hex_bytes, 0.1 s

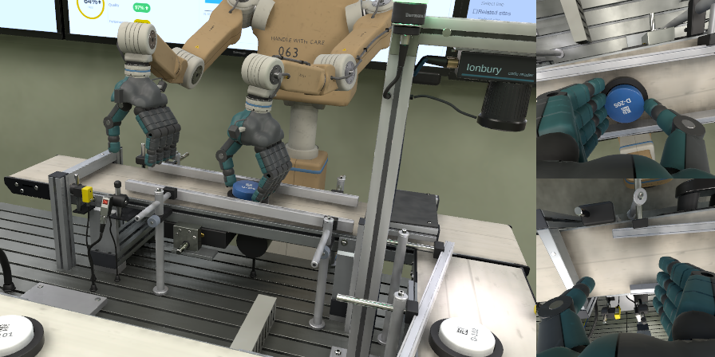R -303 380 1202, -2 100 -4, 92 0 -40, 114, tips 0 -72 181, 43 69 184, 14 69 184, -14 69 184, -43 69 184. L -22 426 1125, -8 100 -1, -90 -7 43, 68, tips 0 47 180, 43 -47 183, 14 -47 183, -14 -47 183, -43 -46 183. Camera 473, 2 34 94, 100 -6 0

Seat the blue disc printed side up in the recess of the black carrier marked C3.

8008008008008008004328008008008008008008008008008008008008008008007FB7FD80F844805801A9B800800800800800800800800800800800800800800800
